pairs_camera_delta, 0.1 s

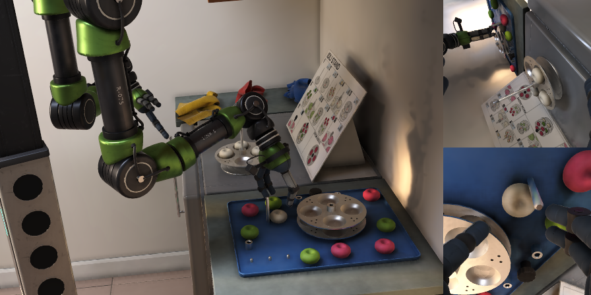R 145 123 1541, 14 86 49, -65 -29 70, 53, tips 0 -36 146, 12 35 147, -12 35 147. L -193 -84 1901, 59 60 -54, 15 58 80, 126, tips 0 75 145, 12 -74 147, -12 -74 147. Base. Camera 1704, -7 -90 -42

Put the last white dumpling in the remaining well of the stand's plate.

R: position x=+1 y=+25 z=+11 rotation rx=+0.0 ry=+0.1 rz=-0.1 grip=+1 thumb thumb_x=+0 thumb_y=+0 thumb_z=+0 index index_x=+0 index_y=+0 index_z=+0 middle middle_x=+0 middle_y=+0 middle_z=+0 | L: position x=+0 y=+0 z=+0 rotation rx=+0.0 ry=+0.0 rz=-0.1 | base forward=+0 left=+0 turn_left=+0.0
